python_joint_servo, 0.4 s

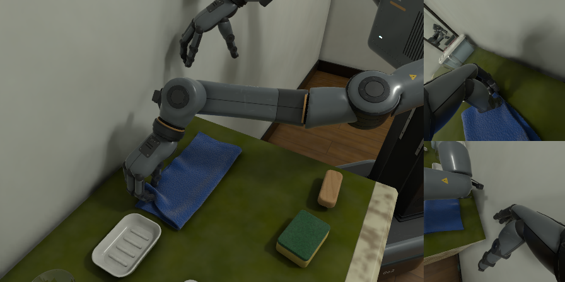R joints 82 59 -59 96 -113 81 -126, 601 -80 912, 0 0 -100, 100 0 0, 96, tips 17 -13 122, 29 106 124, 6 107 125, -18 107 121. L joints 70 15 -50 37 27 -69 64, 804 145 747, 0 1 -100, -89 -46 -1, 14, tips 16 -30 124, 25 -62 125, 6 -59 125, -14 -58 121. Torso joints 465. Camera 784 658 1320, -18 -72 -67, -97 25 -1
right.servo_j([1.426, 1.027, -1.022, 1.675, -1.975, 1.407, -2.192])
right.gripper.move(0.096)
right.move_thumb(0.017, -0.013, 0.122)
right.move_index(0.029, 0.106, 0.124)
right.move_middle(0.006, 0.107, 0.125)
right.move_ring(-0.018, 0.107, 0.121)
left.servo_j([1.229, 0.266, -0.868, 0.641, 0.479, -1.199, 1.118])
left.gripper.move(0.014)
left.move_thumb(0.016, -0.030, 0.124)
left.move_index(0.025, -0.062, 0.125)
left.move_middle(0.006, -0.059, 0.125)
left.move_ring(-0.014, -0.058, 0.121)
torso.move(0.465)

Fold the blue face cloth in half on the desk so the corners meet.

left.servo_j([1.205, 0.283, -0.861, 0.700, 0.463, -1.225, 1.135])
left.gripper.move(0.000)
left.move_thumb(0.017, -0.038, 0.124)
left.move_index(0.024, -0.054, 0.125)
left.move_middle(0.006, -0.050, 0.125)
left.move_ring(-0.012, -0.049, 0.121)
